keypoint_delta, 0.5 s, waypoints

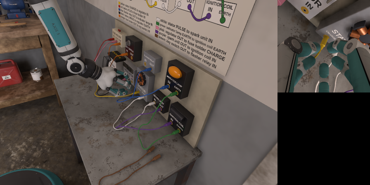R -39 467 672, 75 61 27, 33 1 -94, 29, tips 0 -23 146, 21 -7 147, 13 18 146, -13 19 146, -22 -7 146. Base. Camera 553, 3 59 80, 100 -5 0

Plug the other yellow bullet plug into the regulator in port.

R505470506436553497445556487t500496500i504498499m503503500r497503500l497499500 B500500500
